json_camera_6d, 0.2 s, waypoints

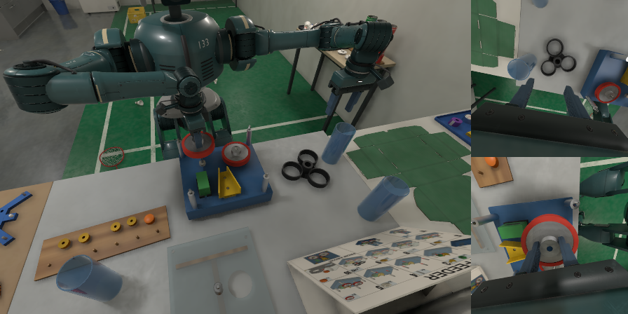R -128 -57 705, -1 66 75, -37 -70 61, 35. L 325 -150 662, -1 65 76, -97 19 -18, 60. Base. Camera 693, 1 -65 -76
{"right": {"position": [-0.128, -0.057, 0.705], "rotation": [-0.928, 0.275, -0.250, -0.372, -0.703, 0.607], "gripper": 0.035}, "left": {"position": [0.325, -0.150, 0.662], "rotation": [0.256, 0.733, -0.630, -0.967, 0.187, -0.176], "gripper": 0.060}, "base": [0.000, 0.000, 0.000]}

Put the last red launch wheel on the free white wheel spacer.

{"right": {"position": [-0.127, -0.052, 0.712], "rotation": [-0.928, 0.277, -0.251, -0.374, -0.703, 0.606], "gripper": 0.000}, "left": {"position": [0.324, -0.149, 0.663], "rotation": [0.256, 0.733, -0.630, -0.967, 0.187, -0.176], "gripper": 0.060}, "base": [0.000, 0.000, 0.000]}
